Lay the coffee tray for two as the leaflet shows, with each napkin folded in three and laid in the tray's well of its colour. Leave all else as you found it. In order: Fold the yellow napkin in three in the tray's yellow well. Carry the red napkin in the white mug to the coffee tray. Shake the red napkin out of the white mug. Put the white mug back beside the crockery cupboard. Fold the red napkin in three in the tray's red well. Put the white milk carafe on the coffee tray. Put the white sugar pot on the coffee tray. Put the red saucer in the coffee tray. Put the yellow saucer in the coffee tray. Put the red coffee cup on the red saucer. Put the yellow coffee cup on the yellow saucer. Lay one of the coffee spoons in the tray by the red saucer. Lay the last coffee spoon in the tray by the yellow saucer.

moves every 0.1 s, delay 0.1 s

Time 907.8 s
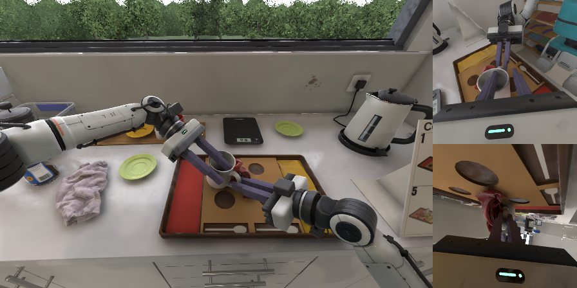C539 R515603327432540562433501426014e599610231 L509594326575554462454502411042e414547292 E497539

L507489496497502492500
hold
hold
hold
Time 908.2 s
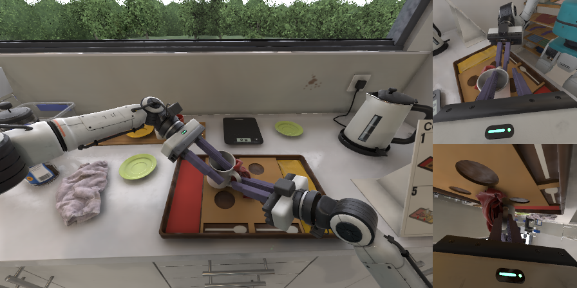C539 R515603327432540562433501426014e599610231 L509594326576552461454502411042e414547292 E497539

L508488496
L508487495497501492500
L508487495
L508487495
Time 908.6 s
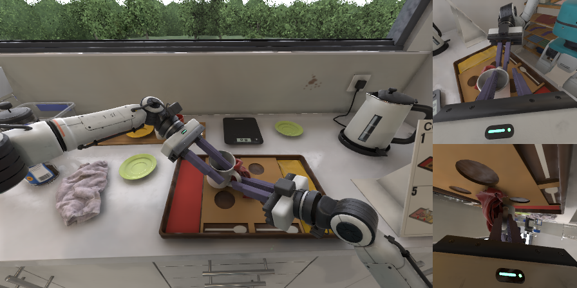C539 R515603327432539562433502426014e599610230 L509593326576552461454501411042e414547292 E497539

hold
L509488495498502491500
hold
hold
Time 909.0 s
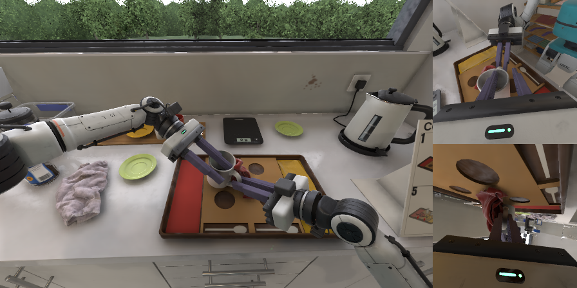C539 R516602327432539562433502426014e599610230 L509593326576552461454502411042e414548292 E497539

L508487495
L508486495497502491500
L508485495
L509485495497501491500
hold
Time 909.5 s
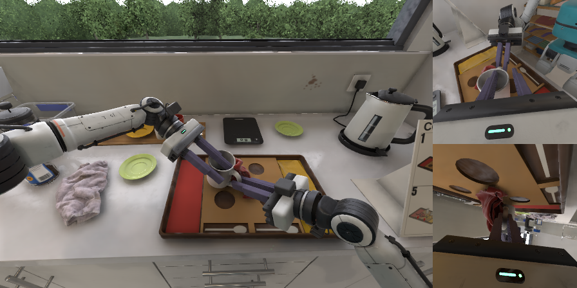C539 R515602327432539562433502426014e599610230 L509593326577551461454501411042e414548292 E497539

hold
L509486495497502490500
L509485495
L509484495497502490500
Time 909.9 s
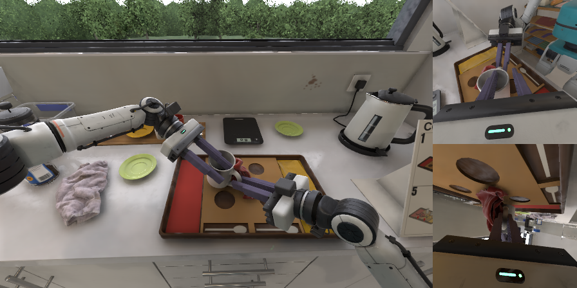C539 R515602327432539562433502426014e599610230 L509592326577550461454501411042e414548292 E497539

L509483495
L509484495497502490500
hold
hold
L510484494
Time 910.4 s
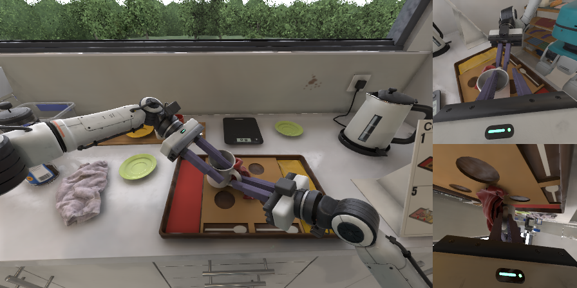C539 R515602327432538563433502426014e599610230 L509592326577550461454501411042e414548292 E497539

L511482494
L511482494
L511482494497502489500
hold
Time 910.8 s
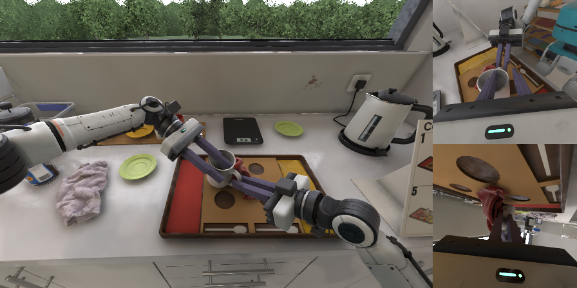C539 R516601327432538563433502426014e600610230 L509592326577550461454500411042e414548292 E497539

L511483494
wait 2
L511482494
L511481494
L511480493
L511480493497502488500
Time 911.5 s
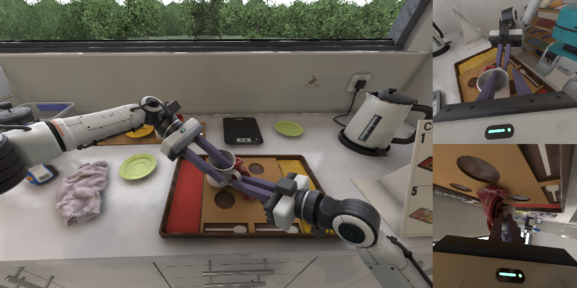C539 R516601327432537563433502426014e600610230 L509591326577550461455500411042e414548292 E497539

hold
L511481494
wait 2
L512480494
L512479494
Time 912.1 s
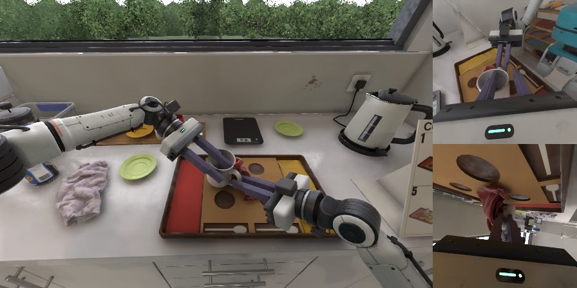C539 R516601327432537563433502426014e600610230 L509591326577550461455500411042e414548291 E497539

L513478493
L513478493
L513479493497503487500
hold
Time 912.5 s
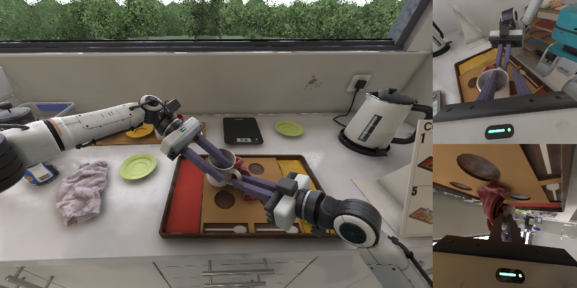C539 R516600327432537563433503426014e600610230 L509591326577550461455500411042e414547292 E497539

hold
hold
L513478493
L513477493
L514476492
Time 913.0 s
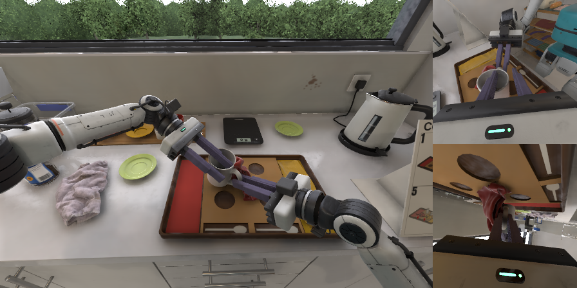C539 R516600327432537563433503426014e600610230 L509590326577550460455500411042e414547292 E497539

L514476492497502486500
L514477492
hold
hold
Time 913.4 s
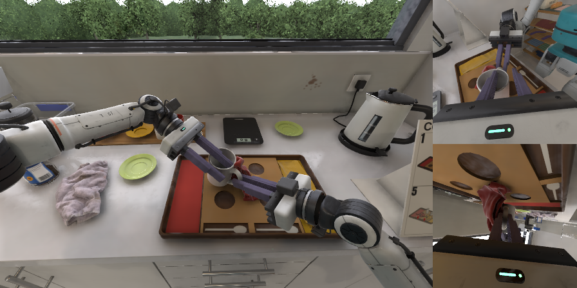C539 R516600327431536563433503426014e600610230 L509590326578550461455500411042e413547291 E497539

L514476492
L514475492497503486500
L515475492
L515475492
L515475492497503485500
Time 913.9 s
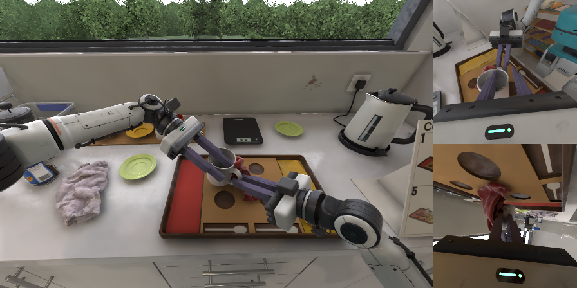C539 R516599327431536563433503426014e600610230 L509590326577550461455499411042e414547292 E497539

hold
hold
L515474491
hold
L516473491496503485500
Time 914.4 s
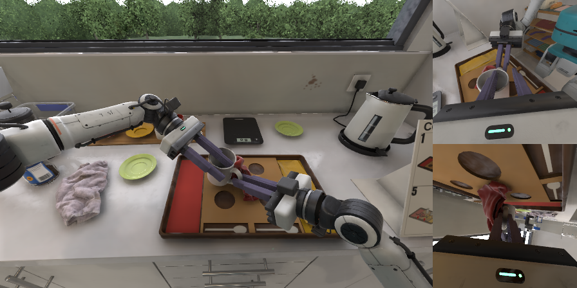C539 R516599327431536563433503426014e600609230 L509589325577550461455500411042e413547291 E497539

L516473491
L516473490497503484500
hold
hold
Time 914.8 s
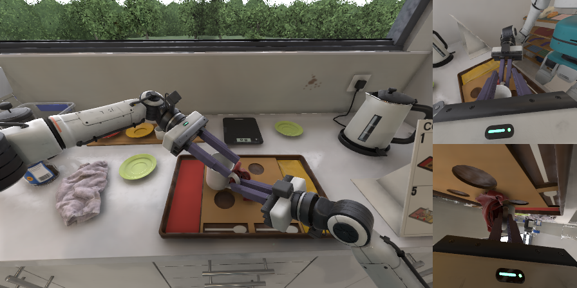C539 R514602327432540562432500426014e597608230 L512580323581541457452502412042e412546292 E497539

hold
hold
L500500500
hold
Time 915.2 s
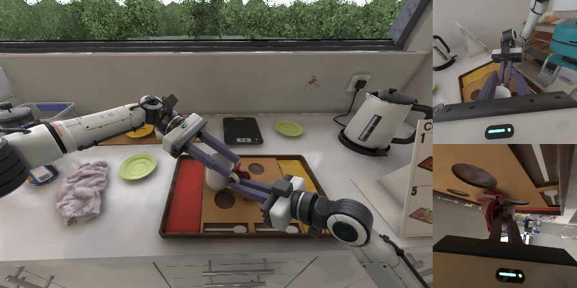C539 R514604327432540561433500426014e599610231 L513582323582538458453503412042e414550291 E497539

hold
hold
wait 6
L499500500501500502500
L499501501502500504500
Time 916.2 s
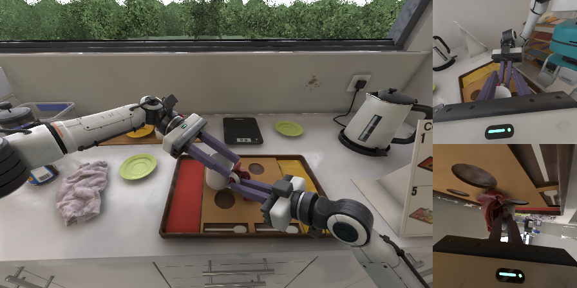C539 R515604327432540561433500426014e599610231 L513582323582539458453503412042e414549291 E497539

L498503502504500508500
L497504502506500511500
L497503503507499512500
L496505503507499513500
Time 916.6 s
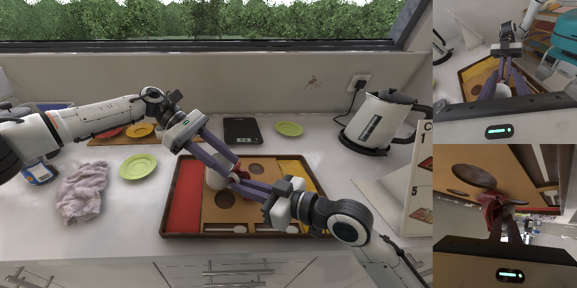C539 R515604327432540561433500426014e599610230 L512584324575553462453503412042e414542292 E497539

L496505503507499513500
L496504503507500514500
L495504503508500514500
L495503503508499513500
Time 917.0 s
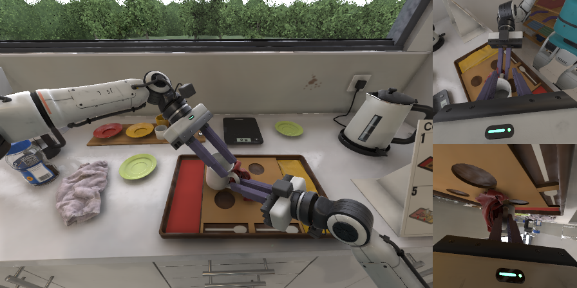C539 R515604327432540561433500426014e599610231 L510586325563571469453503412042e416533292 E497539

L495503503507499513500
L495503503507500514500
L495505503507500514500
L495506503507500513500
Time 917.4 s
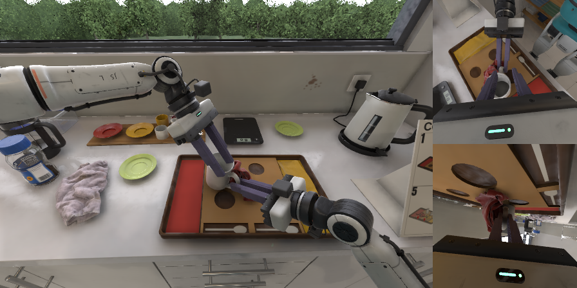C539 R515604327432540561433500426014e599610230 L508588327547586478453503412042e420524292 E497539

L495509504507499512500
L495511503507499512500
L496510502505500509500
L498506502503500506500
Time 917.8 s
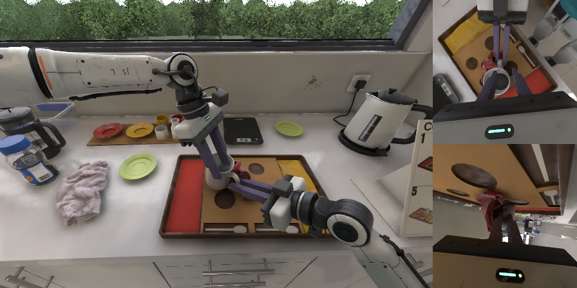C539 R515604327432540561433500426014e599610230 L506592328532594487453504412042e425519291 E497539

hold
hold
L499500500
hold
